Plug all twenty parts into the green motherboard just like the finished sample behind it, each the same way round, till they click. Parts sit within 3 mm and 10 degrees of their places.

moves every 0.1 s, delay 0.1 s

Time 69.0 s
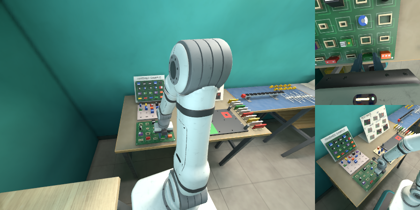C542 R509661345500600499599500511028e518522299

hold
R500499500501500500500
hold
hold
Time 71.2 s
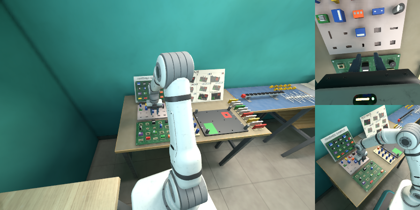C542 R493653397500600499599500511035e510537326

R488508535
R494506519
hold
hold
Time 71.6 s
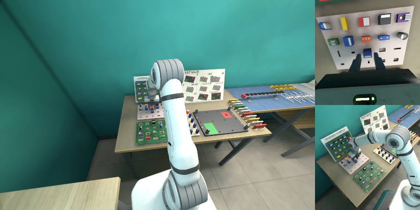C542 R490656406500600499599500511035e508543333

hold
hold
hold
R500507500
R500515500
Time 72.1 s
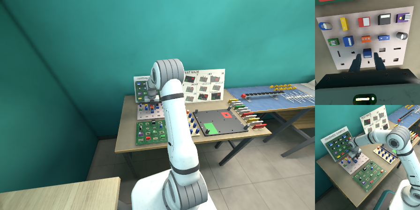C542 R490656406500600500599500511035e508543334

R500518500
R500514500
R500508500
hold
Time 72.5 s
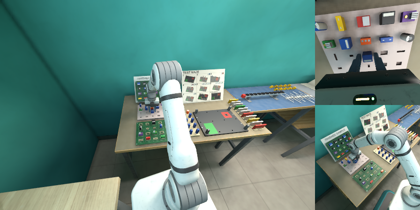C542 R490662406500600500599500511035e507546336

hold
R500499500500500500465
hold
hold
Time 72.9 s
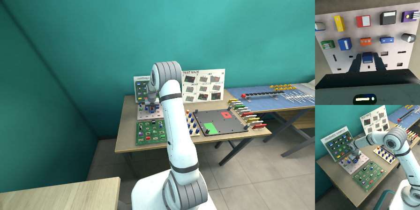C542 R490663406500600500599500511029e507546336

hold
hold
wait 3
R500495499
R500488499
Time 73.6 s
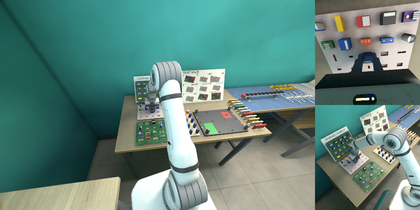C542 R490662406500600500599500511025e507545336

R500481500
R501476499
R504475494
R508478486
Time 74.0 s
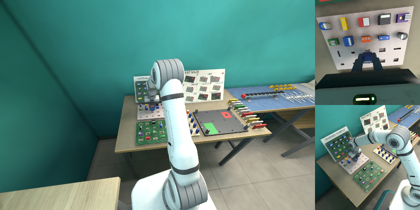C542 R490653405500600500599500511025e509541331

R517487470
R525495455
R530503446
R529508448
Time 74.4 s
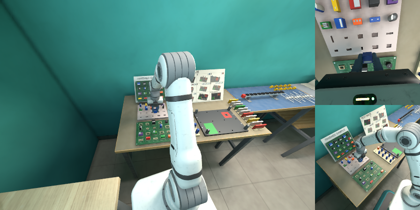C542 R499650389500600500599500511026e514532319

R521514462
R512516477
R505512490
R502505497
